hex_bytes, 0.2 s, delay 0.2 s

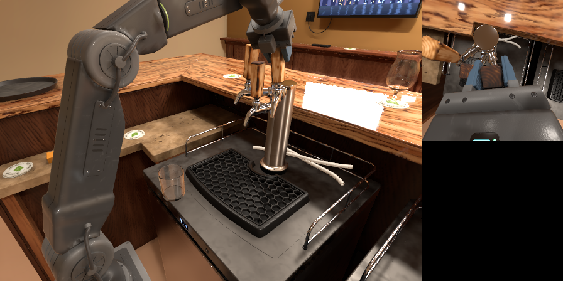R 172 101 636, 44 74 51, 83 -12 -55, 34. Camera 523, -1 48 88, 100 3 0

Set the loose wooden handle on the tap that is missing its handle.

8108288165A5789AA4B07
